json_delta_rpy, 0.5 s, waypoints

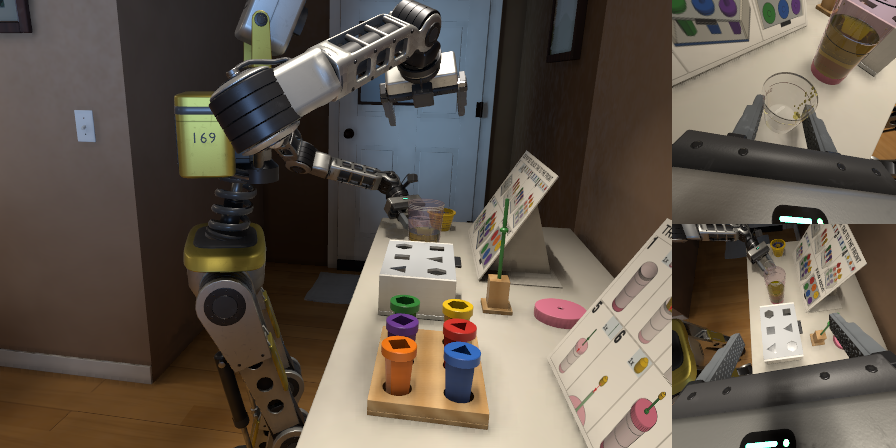R 327 -240 1211, 37 69 -63, 93 -34 17, 110. L 504 248 846, 25 -83 -49, -96 -27 -2, 48. Base. Camera 4 -1140 1274, 17 95 -27, 98 -17 1

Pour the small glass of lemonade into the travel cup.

{"right": {"position": {"x": -0.2, "y": -0.1, "z": 0.0}}, "left": {"position": {"x": -0.2, "y": 0.2, "z": -24.5}, "rotation": {"roll": 0.0, "pitch": 0.7, "yaw": 0.3}, "grip": 0.36}}
